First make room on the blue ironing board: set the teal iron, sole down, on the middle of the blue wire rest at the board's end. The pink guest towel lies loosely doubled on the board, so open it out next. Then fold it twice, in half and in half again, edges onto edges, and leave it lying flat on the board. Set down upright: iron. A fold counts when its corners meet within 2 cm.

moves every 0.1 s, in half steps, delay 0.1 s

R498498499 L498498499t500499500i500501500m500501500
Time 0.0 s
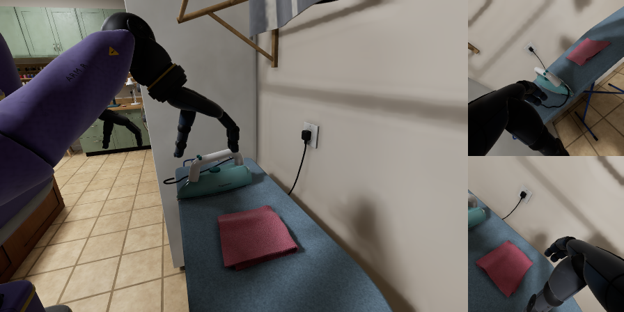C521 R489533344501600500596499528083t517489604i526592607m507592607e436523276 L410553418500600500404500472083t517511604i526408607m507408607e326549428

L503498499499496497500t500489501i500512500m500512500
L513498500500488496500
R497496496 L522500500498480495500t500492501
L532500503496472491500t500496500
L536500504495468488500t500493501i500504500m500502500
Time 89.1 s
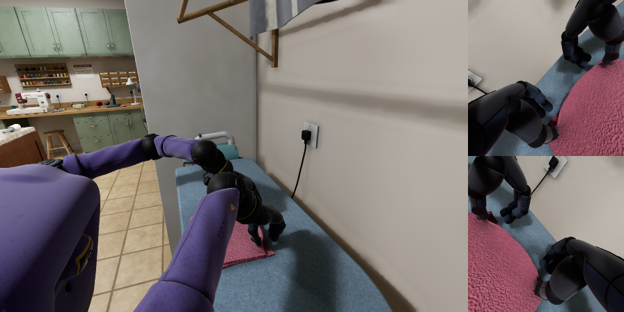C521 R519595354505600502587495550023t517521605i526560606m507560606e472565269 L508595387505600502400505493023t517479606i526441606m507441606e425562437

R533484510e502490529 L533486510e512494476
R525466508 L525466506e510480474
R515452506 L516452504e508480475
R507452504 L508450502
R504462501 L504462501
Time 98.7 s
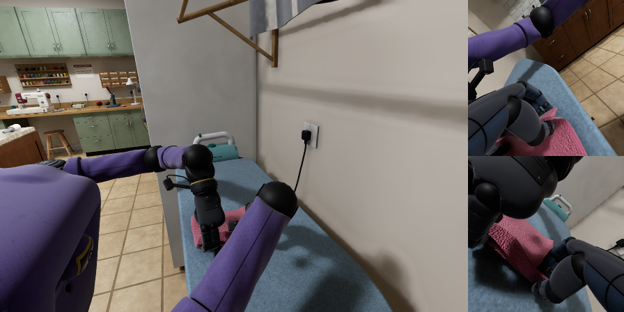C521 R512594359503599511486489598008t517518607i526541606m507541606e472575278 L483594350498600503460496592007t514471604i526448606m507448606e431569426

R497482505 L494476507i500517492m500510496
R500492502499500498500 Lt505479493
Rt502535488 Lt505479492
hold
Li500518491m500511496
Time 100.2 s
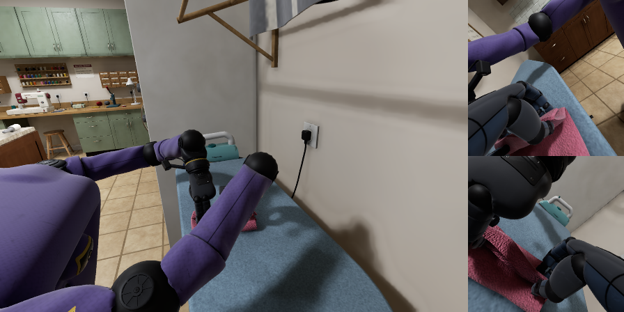C521 R506590379499600508487492599008t517518607i526541607m507541607e469569297 L477591370500600500460500592006t513471604i526449607m507449607e422570442

R493514515 L490516516
R497506505 Lt506478491i500518491
R498504500 Lm500511496
hold
R496498499
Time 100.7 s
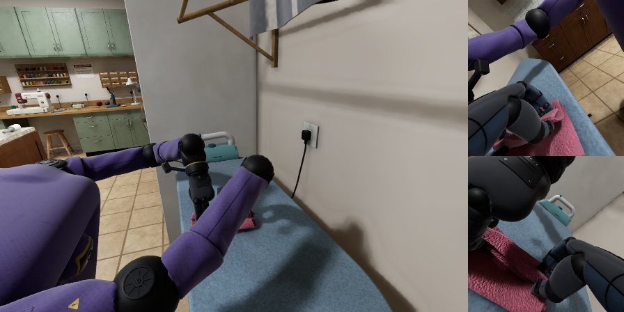C521 R505593382499600508486492599008t517518607i526541607m507541607e469569299 L476594372500600500460500592006t513471605i526449607m507449607e420573445

Lt506477491
Li500518491
R499500498
hold
Rt502532490i500486491m500493496 Lt506480492i500515492m500509496
Rt501518495i500501497m500505499 Lt505493498i500503497m500499499
Rt500502499i500518500m500518500 Lt504509500i500489499m500488499
Rt499495499i500522499m500521500 Lt503514501i500485500m500485500
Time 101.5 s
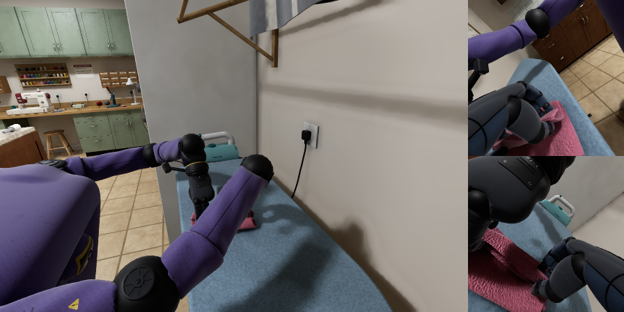C521 R505592382499600508487492599010t517518607i526544607m507544607e469569299 L476594372500600500460500592008t513472605i526449607m507449607e420573445

Rt499492499i500520498m500516498 Lt503515501i500485500m500486500
Rt499492499i500513498m500512498 Lt501510501i500492500m500492500
Rt500495499i500505499m500504499 Lt500504500i500498500m500498500
Ri500501501
Rt500501501i500499501m500499501
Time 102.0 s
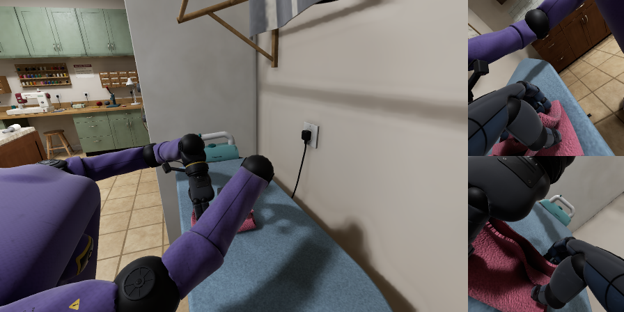C521 R505593382499600508486492599040t517513605i526568606m507568606e469569299 L476594372500600500460500592039t517487606i526433607m507433607e420573445

Rt500502501
Rt500505500i500499500
Rt500508499i500496499m500498499
R498498500t501510499i500494499m500497500 L498496501
Rt500506499i500495499 L497496505
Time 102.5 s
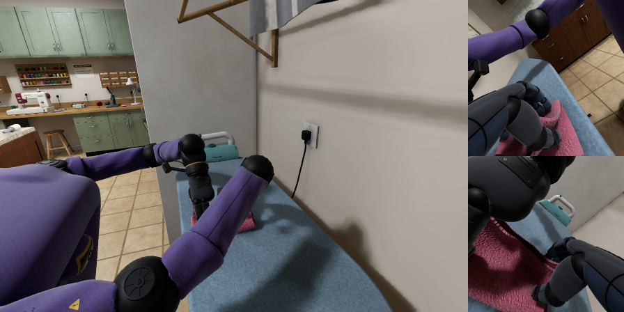C521 R505593382499600508486491599035t517516605i526566606m507566606e469569299 L476594372500600500460500592037t517486606i526433607m507433607e420573445

R498496501t500502500i500497500m500499500 L496496507
R495494503t499493501i500503501m500503501 L494496509
R495494503 L494494509
R496494501i500503500m500503500 L494494507
R496496501t500497500 L497496505
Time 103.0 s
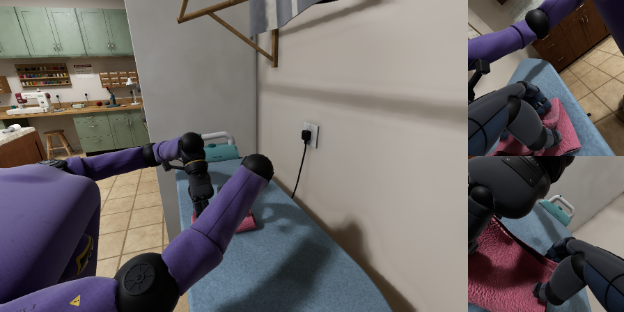C521 R505592383499600508486491599033t516517605i526565607m507565607e468569300 L475593375500600499460500592037t517486606i526433607m507433607e419573447

R496496499
hold
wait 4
R497498497 L499498498
R495498495
hold
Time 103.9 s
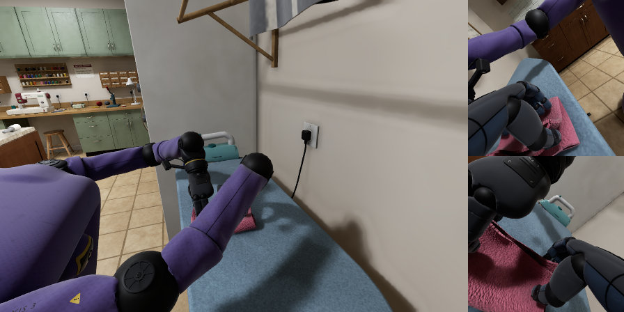C521 R505592383499600508486491599037t516514605i526566606m507566606e468569301 L475593376500600500460500592037t517486606i526433607m507433607e419573447

R497498497
hold
hold
R494496507 L494496507
R493494515500500498500 L491494514500500498500
R492492519501500496500 L490492518501500496500
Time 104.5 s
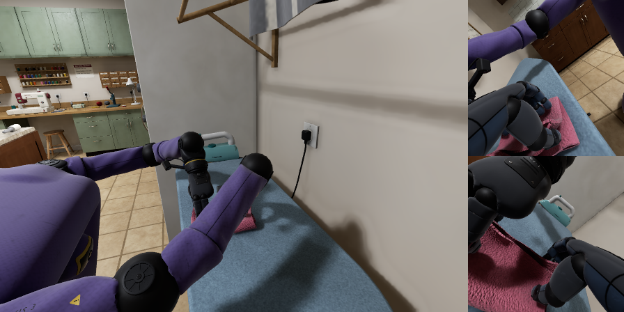C521 R504592384499600509486491599037t516514605i526566606m507566606e468569301 L475593376500600500460500592037t517486606i526433607m507433607e418573448

R490492518501500496500 L490492516501500496500
R490492516501502496500 L492492517501500496500
R490494516 L493494515
R494496509502500499500 L494496509
hold
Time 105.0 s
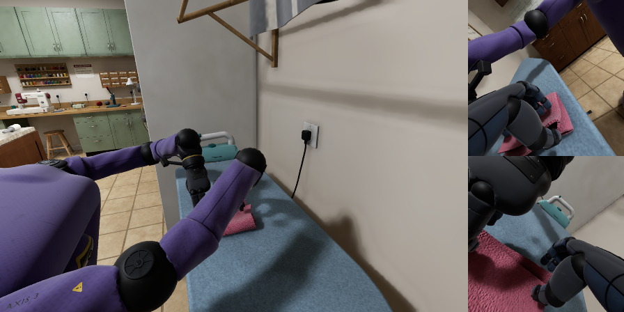C521 R503591389502600509487491599037t516514605i526566606m507566606e466567305 L473592381503600500460501592037t517486606i526433607m507433607e415573451

hold
R497496497
hold
R497494495 L499494498t500505500i500495500m500495500
R503484488e498484500 L500480490t500508500i500492500m500492500
R509474478502500499500e502484492 L504466481t500507500
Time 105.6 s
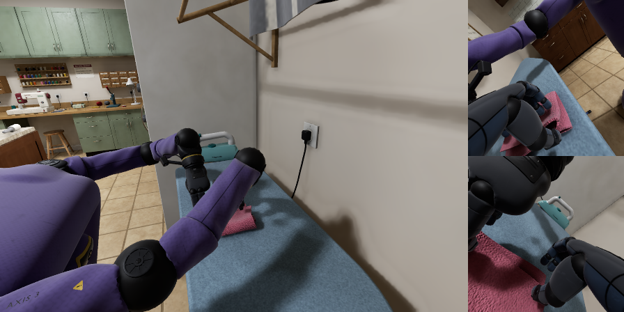C521 R503590389502599510487490599037t516514605i526566606m507566606e466567305 L473591382503600500460501592039t517487606i526433607m507433607e415573452

R515478462507500497500e512500474 L508474467501500502500
R517492455510498500500e515516460 L511490460
R521500455510498500500e513518462 L510504463501498502500
R514500466508498500500 L506510473500498502500
R504502481506500499500 L502516484
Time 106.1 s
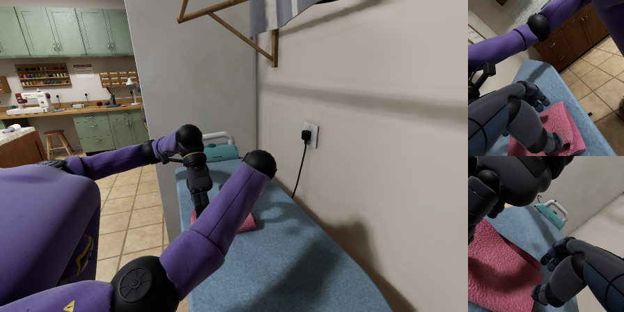C521 R508587381503599516486485598037t516514605i526566606m507566606e469568296 L475588374501600501460499592053t517494606i526426607m507426607e420570445

R499504494 L499522496
R496504499 L496524501
R496504499 L495524503
R498504500 L496522501
R498506501 L498518501
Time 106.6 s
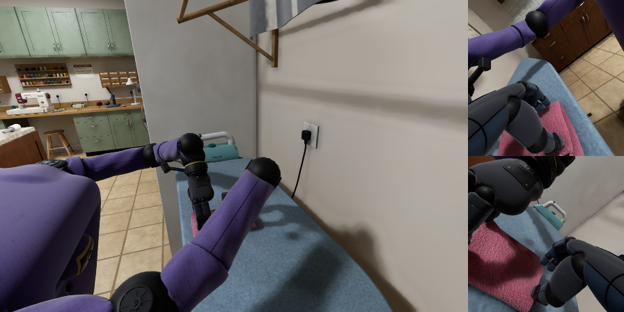C521 R509589379503598519486482597037t516514605i526566606m507566606e470570293 L476594372501600500460500592053t517494606i526426607m507426607e420574445

R495506503 L498508501
R493506504 L498502500
R493504504
R494504507
R496504509
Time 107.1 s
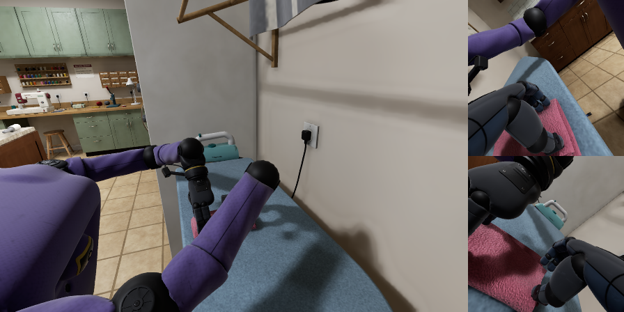C521 R508591380503598519486482597037t516514605i526566606m507566606e470571294 L476597372501600500460500592053t517494606i526426607m507426607e420575446

R494502507
R495500503
L498498500
Rt501500500
hold
R497496497
R497490493 L498498500498500500500
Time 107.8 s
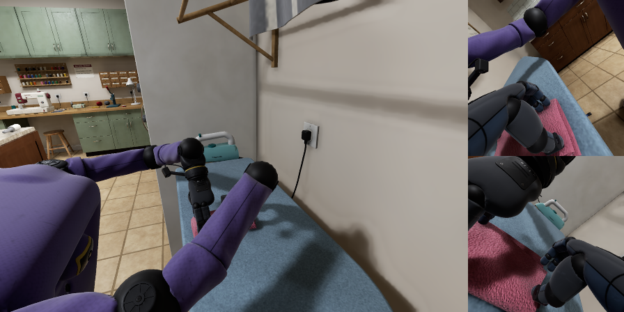C521 R508592382503598519486482597037t517514605i526566606m507566606e470571295 L476597372501600500460500592053t517494606i526426607m507426607e420575446

R501486488 L498498500496500499500
R502488482 L498498500492500498500
R503496478 L498496501489500495500
R502504482 L498496500491500496500
R498510491 L496498499494500499500e495502505
